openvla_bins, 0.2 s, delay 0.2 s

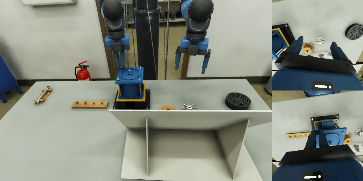R -69 -121 716, 7 78 63, 100 -6 -3, 15. L 223 -94 661, 6 78 63, 92 20 -33, 94. Camera 525, -6 -78 -63

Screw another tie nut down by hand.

127 128 127 125 96 104 42 128 128 128 128 128 128 255
